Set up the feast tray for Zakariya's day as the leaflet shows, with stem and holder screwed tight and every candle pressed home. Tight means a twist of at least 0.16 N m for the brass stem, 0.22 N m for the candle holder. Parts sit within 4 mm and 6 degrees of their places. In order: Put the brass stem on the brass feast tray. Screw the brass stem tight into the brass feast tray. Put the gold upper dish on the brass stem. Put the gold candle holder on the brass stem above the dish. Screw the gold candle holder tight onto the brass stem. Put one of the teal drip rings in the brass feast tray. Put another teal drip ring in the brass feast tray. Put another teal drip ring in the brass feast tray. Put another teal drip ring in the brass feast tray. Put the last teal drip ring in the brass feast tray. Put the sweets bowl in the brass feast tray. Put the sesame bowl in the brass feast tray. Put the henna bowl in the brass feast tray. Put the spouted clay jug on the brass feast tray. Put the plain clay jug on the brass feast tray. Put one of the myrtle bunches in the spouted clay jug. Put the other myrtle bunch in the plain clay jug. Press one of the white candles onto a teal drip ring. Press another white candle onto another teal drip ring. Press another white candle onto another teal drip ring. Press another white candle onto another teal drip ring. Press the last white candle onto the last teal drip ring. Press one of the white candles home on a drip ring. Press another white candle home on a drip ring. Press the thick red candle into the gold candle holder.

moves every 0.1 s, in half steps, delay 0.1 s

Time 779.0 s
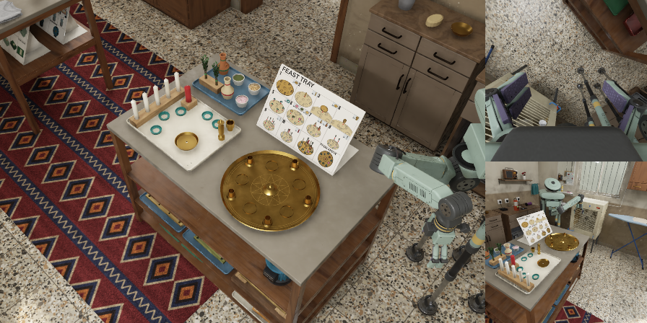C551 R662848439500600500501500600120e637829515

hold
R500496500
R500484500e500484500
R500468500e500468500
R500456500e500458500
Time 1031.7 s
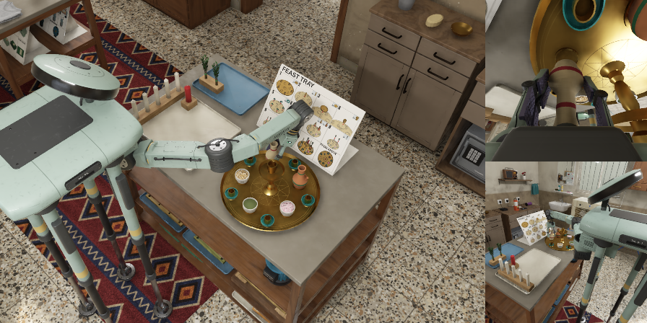C551 R543875560462592494517501401059e491820513

R500512500
hold
hold
hold
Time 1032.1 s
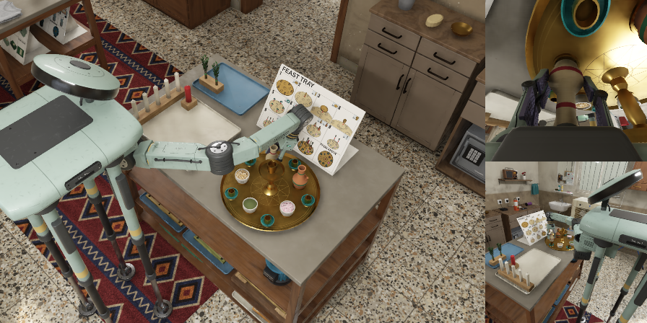C551 R543879560463593494517500401059e492821512

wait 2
R498502500
R498504500
R500506500
R500508500
R500512500
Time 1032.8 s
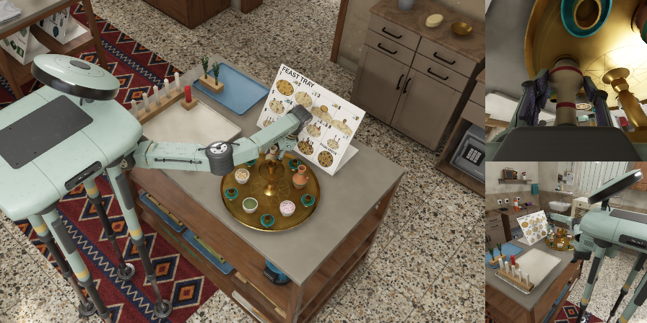C551 R543880560463593494517500401059e492822512

R500512500
R500508500
R500498500
hold
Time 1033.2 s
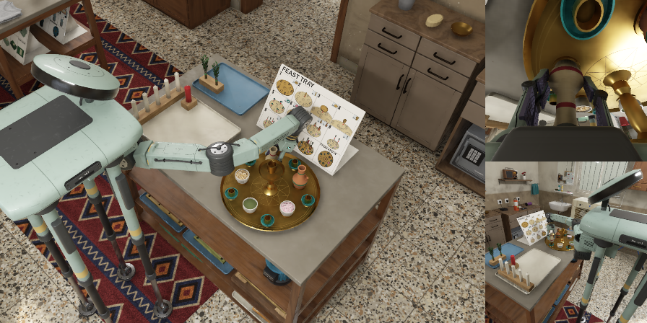C551 R543882560463593494517500401059e492823512

hold
hold
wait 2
R500500500500500500514
R500498500500500500510
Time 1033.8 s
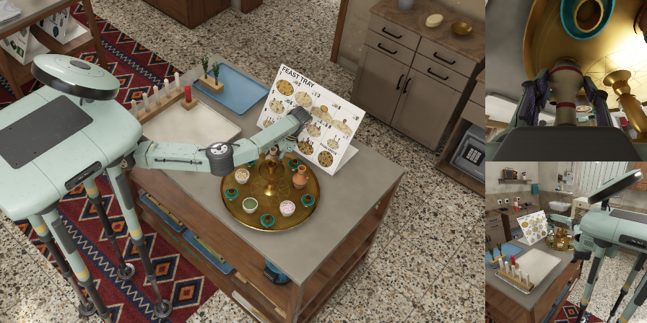C551 R543882560463593494517500401059e492823512

hold
hold
R500498500
R500484500
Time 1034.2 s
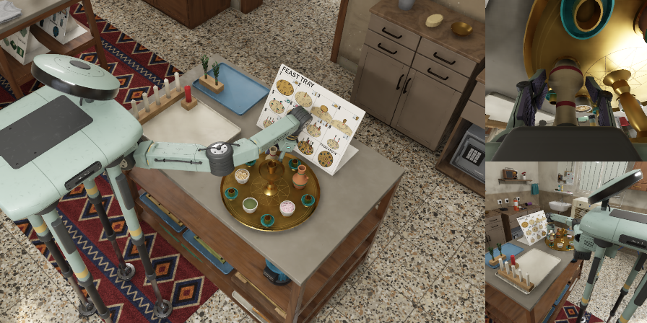C551 R543882560463593494517500401069e492823512

R500462500498500500500
R498432502
R498410506
R490400519500504500500
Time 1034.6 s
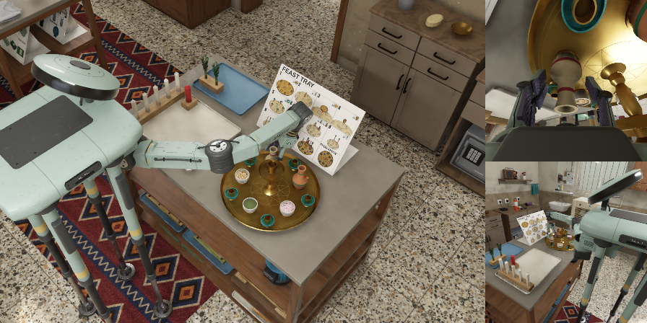C551 R542874560463593493517500401069e491819512

R481408537500508500500
R469422556500510500500
R460438571500514500500
R455452583500516500500
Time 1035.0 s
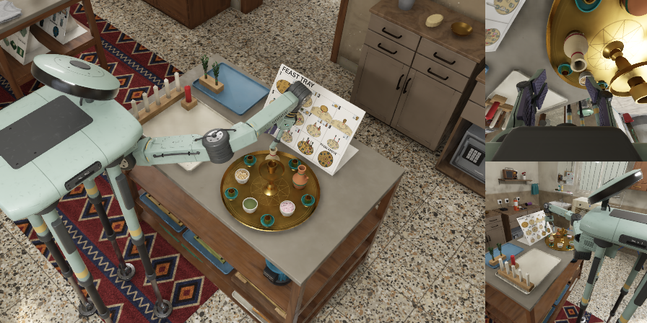C551 R539854568463593495512500401069e490810517

R453460588500518498500e494472528
R450470592500518496500e494472528
R450474592500518494500
R450478594501518492500
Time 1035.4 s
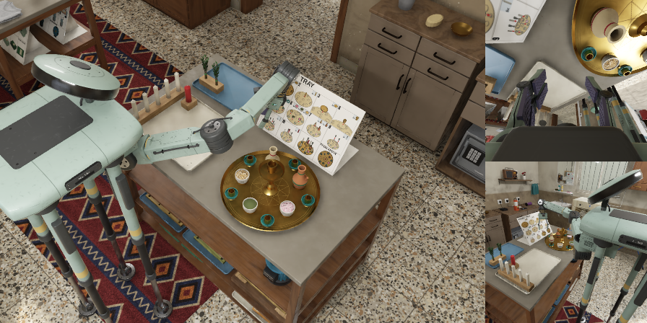C551 R529845586465594500499499400069e489804522

R450482594501520492500
R450486594501520492500
R450486594501518492500
R448486596499518490500e488476549
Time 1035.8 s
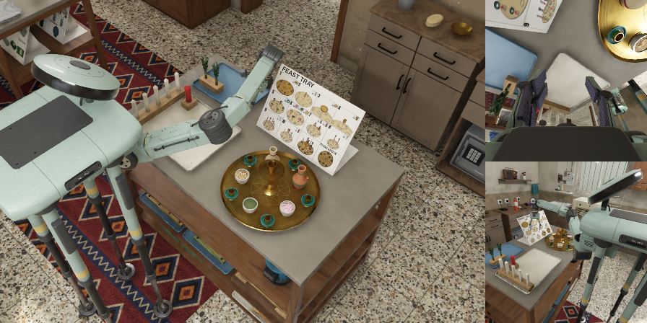C551 R518841606471596504485499401069e488800530

R450490594499520490500
R450490594499520492500e493496560
R450492594499518492500e493504566
R450494594499518492500
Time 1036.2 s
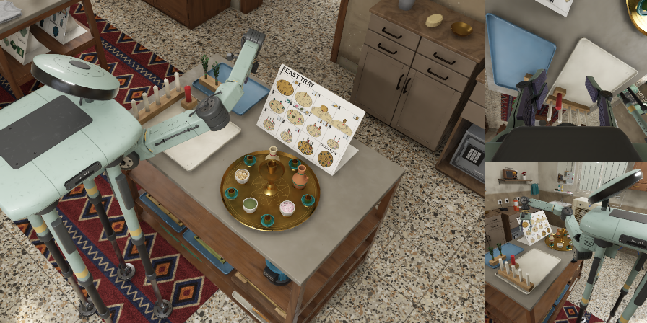C551 R507838627478597505471499404069e485796542

R450494594499518492500
R450494594499518492500
R450494594497518492500e471508584
R448496594498520494500e469514588
